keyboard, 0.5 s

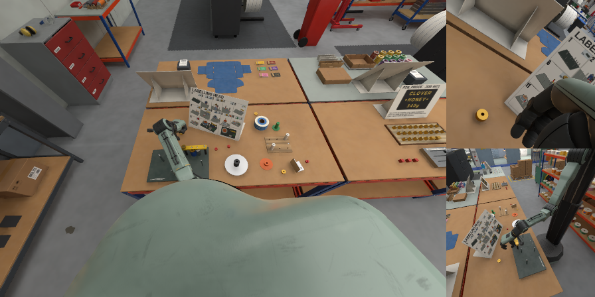R -284 793 571, 1 100 0, 18 0 98, 36, tips 19 29 149, 31 84 150, 8 84 150, -13 48 79. Base. Head -26 59. Camera 943, 0 86 51, 100 0 0

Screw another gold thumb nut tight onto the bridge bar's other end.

> a17 f26 w42 q13 x1
